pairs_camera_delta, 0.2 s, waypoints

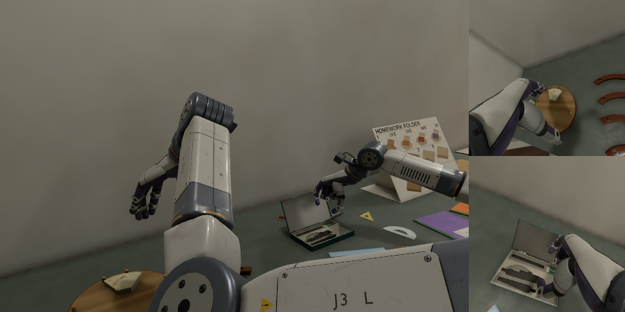R 282 162 1071, -23 97 11, -45 -21 87, 38, tips 15 10 115, 15 83 116, 6 43 74, -10 41 66, -22 39 59. L -120 115 667, 4 96 26, 87 9 -48, 96, tips 15 12 123, 21 -106 124, 4 -106 125, -13 -107 122, -28 -104 102. Base. Camera 1296, -4 -96 -26

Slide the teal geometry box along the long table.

R: position x=-2 y=+1 z=-4 rotation rx=+0.7 ry=-8.8 rz=-4.2 grip=-1 thumb thumb_x=+1 thumb_y=+0 thumb_z=+0 index index_x=+0 index_y=+0 index_z=+0 middle middle_x=+0 middle_y=+0 middle_z=+0 ring ring_x=+0 ring_y=+0 ring_z=+0 little little_x=+0 little_y=+0 little_z=+0 | L: position x=+0 y=+0 z=+0 | base forward=+0 left=+0 turn_left=+0.0
